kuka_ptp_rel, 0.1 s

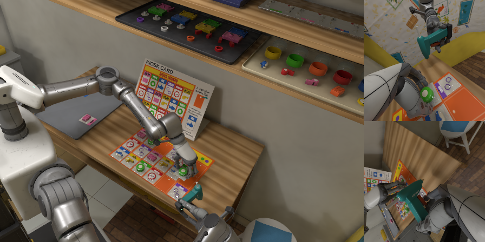R joints -12 73 21 109 132 -82 80, 426 -414 126, -15 99 2, 43 8 -90, 44, tips 14 23 137, 30 103 138, 9 63 128, -14 63 126. L joints 93 13 -83 88 82 -44 18, 555 -277 73, -1 1 -100, -17 98 1, 45, tips 14 -20 134, 26 -81 135, 7 -81 135, -11 -47 60. Torso joints 611. Base. Camera -26 -773 1063, 54 50 -68, 74 -67 9

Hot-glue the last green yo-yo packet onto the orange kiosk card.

R: PTP_REL {A1 -0.04, A2 0.01, A3 0.04, A4 0.09, A5 -0.01, A6 0.05, A7 0.05}
R: GRIP(28.9)
L: PTP_REL {A1 -0.86, A2 -0.92, A3 -0.65, A4 -1.02, A5 -1.08, A6 0.56, A7 0.11}
L: GRIP(30.0)
